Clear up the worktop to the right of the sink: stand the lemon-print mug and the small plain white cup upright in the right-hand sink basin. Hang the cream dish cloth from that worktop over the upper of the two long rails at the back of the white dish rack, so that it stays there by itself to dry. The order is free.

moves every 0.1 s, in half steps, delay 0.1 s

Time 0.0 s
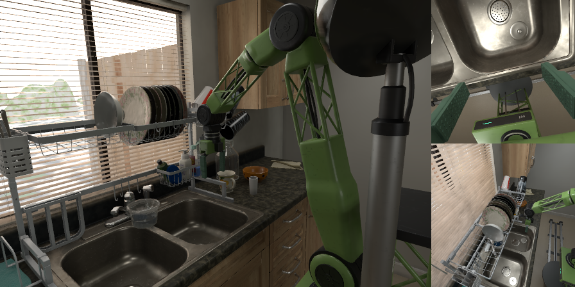C511 R494586529500600500566500575104e558458457

hold
R500506500
R500520500e500518500
R500532500e502536498
R500536500e502540498
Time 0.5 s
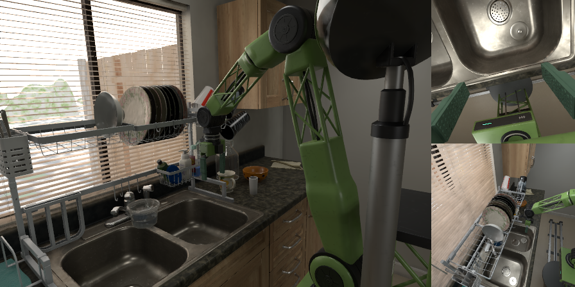C511 R494590529500600500566500575104e558462457

R500526500e502530498
R500512500
R500502500
hold
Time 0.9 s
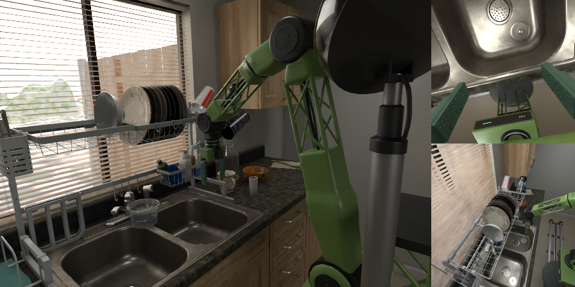C511 R494593528500600500566500575104e559466457

hold
hold
hold
B500495500
B500486500
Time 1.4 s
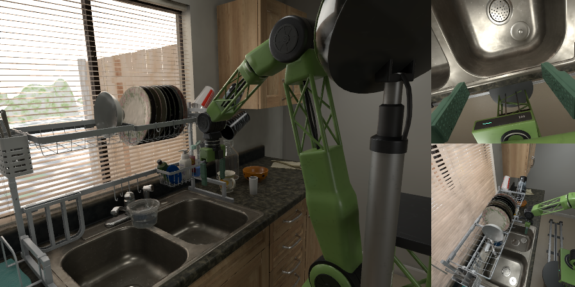C511 R494594529500600500566500575104e559466458

B500475500
B500465500
B500456499
B500450499
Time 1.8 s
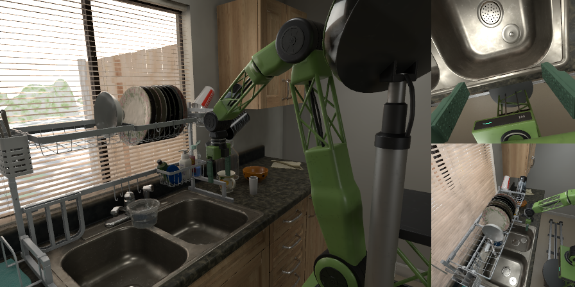C511 R504594540500600500566500575104e568466468

B500445500
B500441500
B500438499
B500437499
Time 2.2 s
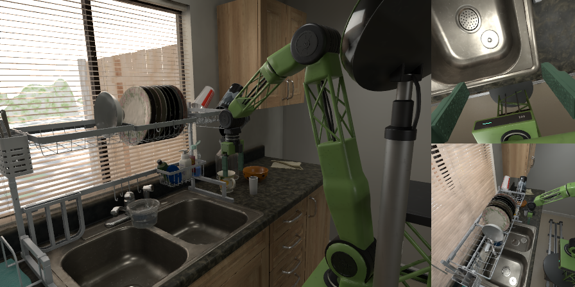C511 R521594560500600500566500575104e585466488

B500439500
B500442500
B500446499
B500452499
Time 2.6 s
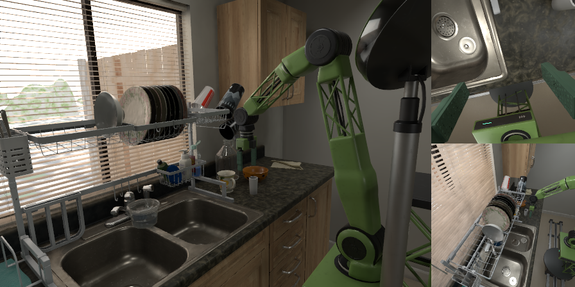C511 R539594579500600500566500575104e603466508

B500460500
B500469500
B500478500
B500488500
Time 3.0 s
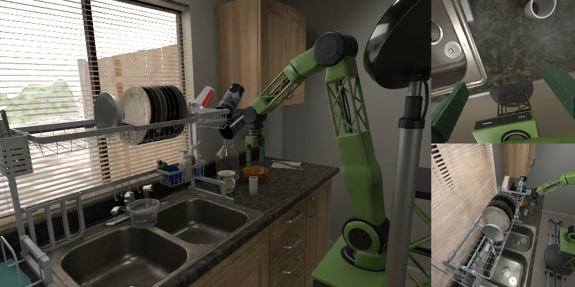C511 R549594591500600500566500575104e612466519

hold
hold
hold
hold
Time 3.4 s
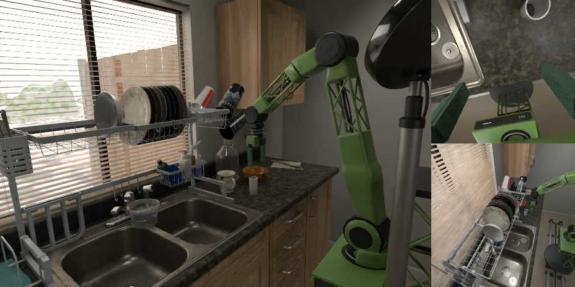C511 R549594591500600500566500575104e613466519

hold
R502512512507504507497
R503528526517508515492
R506542540525512521500
R508550547530514527494
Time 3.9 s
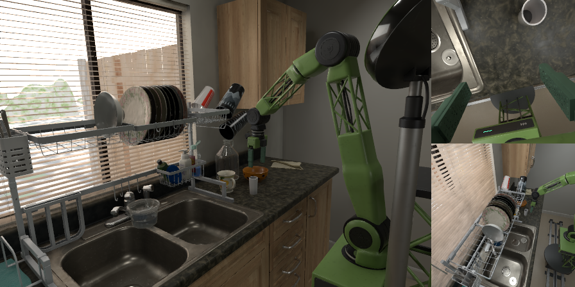C511 R549598595493599509569499572096e614466519

R510550549532514528500
R510548547532514528500
R508548547532514528494
R509546545532512526500
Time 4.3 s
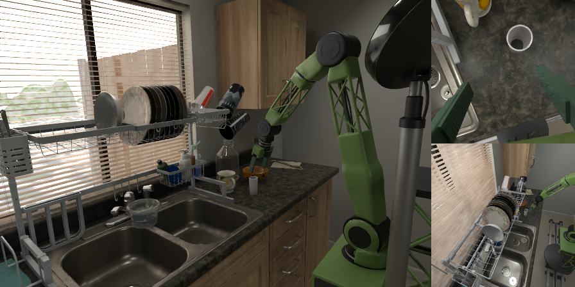C511 R551609606475591533577498564088e614467523

R508544541530510525500
R509536535525510521500
R507526525520508516500
R505514513512504510500
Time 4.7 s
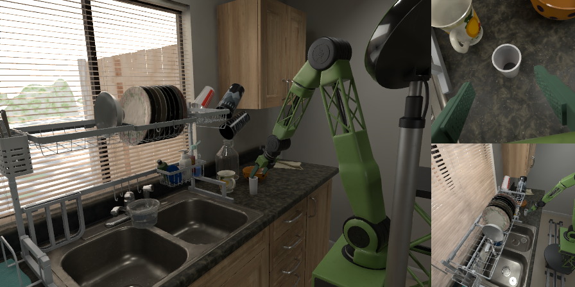C511 R553618614464577552582500557084e609470533

R503506505505502503497
hold
hold
hold
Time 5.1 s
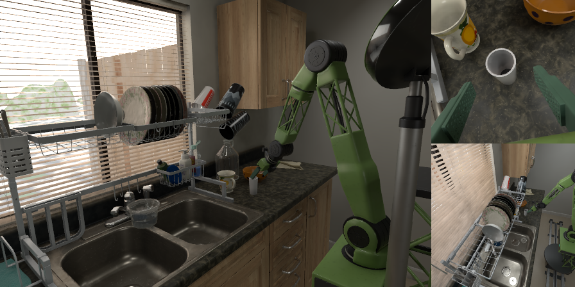C511 R554619615462574555583500556081e609470534

hold
R492518510
R484538522
R480552531
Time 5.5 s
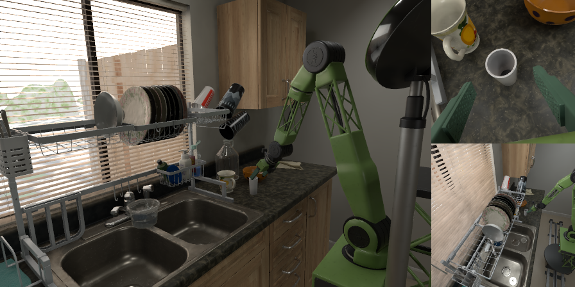C511 R552623617463574555583500556081e605472539

R480552533
R476552533
R476548533
R481538528
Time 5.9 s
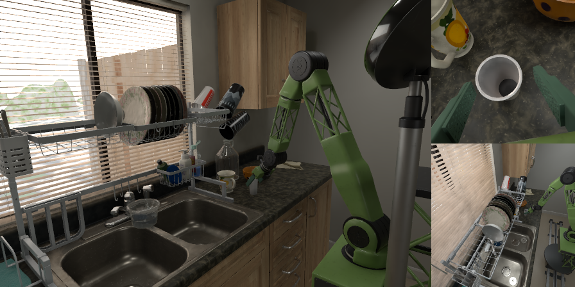C511 R547634624463574555583500556081e595480553

R486530521
R492516512
hold
hold
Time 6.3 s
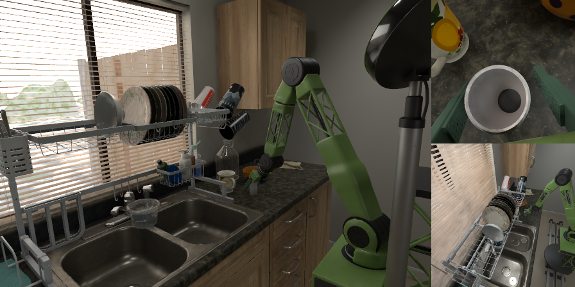C511 R545638628463574555583500556081e592483559

hold
R500500500500500500460
R500500500500500500460
R500500500500500500460
R500500500500500500468
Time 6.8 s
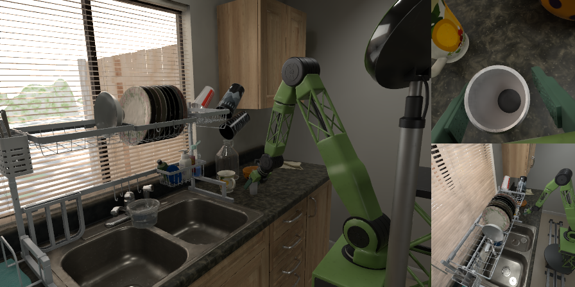C511 R545638628463574555583500556064e592483559

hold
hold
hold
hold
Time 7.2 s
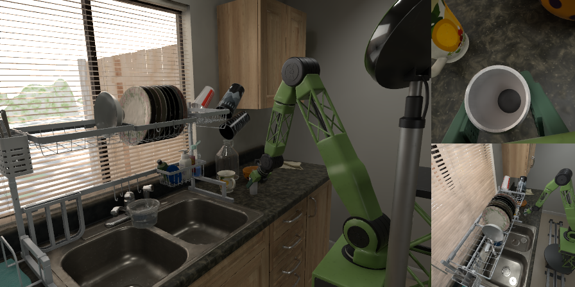C511 R545638628463574555583500556047e592483559

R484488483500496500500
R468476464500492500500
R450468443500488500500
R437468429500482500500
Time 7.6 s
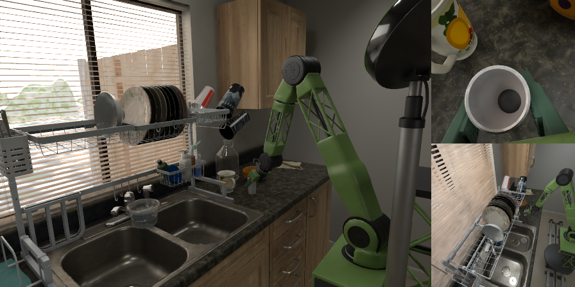C511 R540635622460574554580500560048e591480551

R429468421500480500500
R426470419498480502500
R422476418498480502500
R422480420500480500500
